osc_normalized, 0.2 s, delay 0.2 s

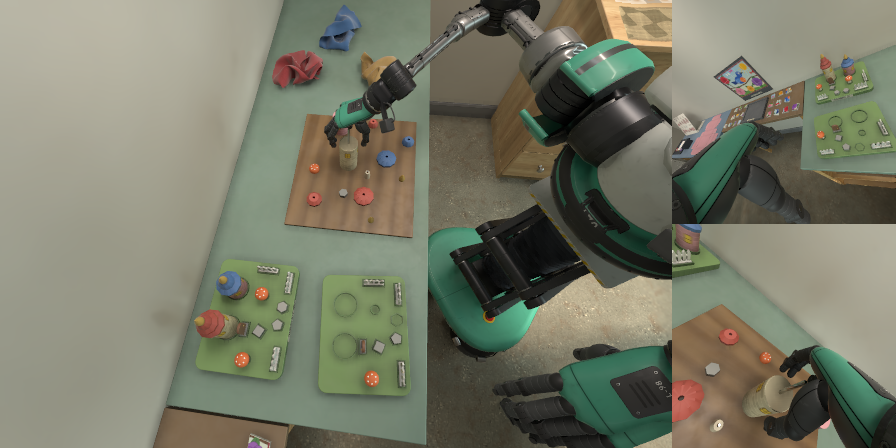R 436 -451 113, 0 0 -100, 88 -47 0, 65, tips 15 6 124, 24 87 126, 6 87 125, -10 40 66, -21 39 59. L 438 152 361, 0 0 -100, -100 0 0, 96, tips 15 12 123, 21 -106 124, 4 -106 125, -13 -107 122, -28 -104 102. Base. Camera 655 30 797, -12 -37 -92, -92 39 -3

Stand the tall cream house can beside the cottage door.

[0.000, -0.001, -0.009, 0.000, 0.000, 0.000, -0.12, 0.000, 0.016, 0.000, 0.000, -0.013, 0.000, 0.000, -0.016, 0.000, 0.000, 0.000, 0.000, 0.000, 0.000, 0.000, 0.000, 0.000, 0.000, 0.000, 0.000, 0.000, -1.00, 0.000, 0.000, 0.000, 0.000, 0.000, 0.000, 0.000, 0.000, 0.000, 0.000, 0.000, 0.000, 0.000, 0.000, 0.000, 0.000, 0.000, 0.000]
